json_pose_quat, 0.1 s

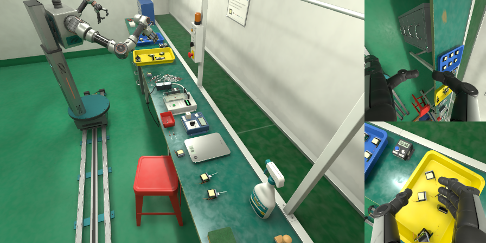R 656 -398 923, 54 7 -84, 12 -99 0, 55, tips 0 -37 145, 23 35 146, 0 35 146, -23 35 146. L 566 359 971, 46 -34 -82, 66 -49 57, 24, tips 0 22 129, 23 -98 134, 0 -20 130, -23 -102 130. Base. Camera -409 -2045 1639, 49 56 -67, 76 -65 0
{"right": {"position": [0.656, -0.398, 0.923], "rotation": [0.017, -0.957, -0.059, -0.285], "gripper": 0.055, "thumb": [0.000, -0.037, 0.145], "index": [0.023, 0.035, 0.146], "middle": [0.000, 0.035, 0.146], "ring": [-0.023, 0.035, 0.146]}, "left": {"position": [0.566, 0.359, 0.971], "rotation": [0.269, 0.853, 0.428, 0.134], "gripper": 0.024, "thumb": [0.000, 0.022, 0.129], "index": [0.023, -0.098, 0.134], "middle": [0.000, -0.020, 0.130], "ring": [-0.023, -0.102, 0.130]}, "base": [0.000, 0.000, 0.000]}

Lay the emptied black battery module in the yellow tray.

{"done": true}
